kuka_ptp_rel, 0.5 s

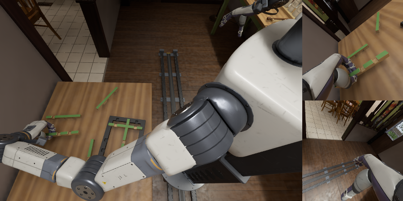R joints 8 144 -53 133 60 6 59, 337 -465 279, 0 0 -100, 100 0 0, 96, tips 15 -12 123, 21 106 124, 4 106 125, -13 107 122, -28 104 102. L joints 22 45 15 56 66 -80 -69, 517 581 58, 0 0 -100, -83 56 0, 8, tips 16 -37 123, 23 -60 125, 7 -60 125, -10 -41 58, -21 -40 52. Torso joints 744. Base. Camera 64 361 733, 38 -35 -86, -64 -76 3

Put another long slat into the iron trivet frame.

R: PTP_REL {A1 0.04, A2 -0.01, A3 -0.07, A4 0.00, A5 -0.02, A6 0.03, A7 -0.03}
L: PTP_REL {A1 -1.41, A2 0.17, A3 0.46, A4 2.22, A5 0.70, A6 -1.13, A7 0.02}
L: GRIP(0.0)
L: SET_ring({ring_x -0.9, ring_y -1.4, ring_z -1.4})
L: SET_little({little_x -0.5, little_y -1.7, little_z -1.4})
